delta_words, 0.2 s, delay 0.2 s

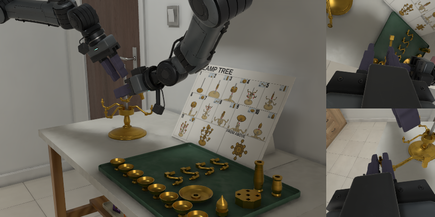R -133 227 1098, -75 38 54, 59 0 81, 11. L -145 186 1183, 48 87 6, 75 -37 -55, 29. Base. Camera 450, -1 25 97, 100 2 0

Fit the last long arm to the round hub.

R left 23 down 10 away 17 tipaway 0 close 11 L right 0 B500500500
